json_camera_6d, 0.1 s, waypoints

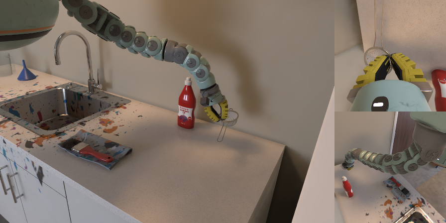R 195 19 925, 41 87 29, -89 30 35, 1. Camera 520, 2 -91 -41
{"arm": {"position": [0.195, 0.019, 0.925], "rotation": [-0.219, 0.402, -0.889, -0.886, 0.299, 0.353], "gripper": 0.001}}

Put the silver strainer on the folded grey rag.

{"arm": {"position": [0.197, 0.005, 0.919], "rotation": [-0.218, 0.401, -0.890, -0.886, 0.301, 0.352], "gripper": 0.000}}
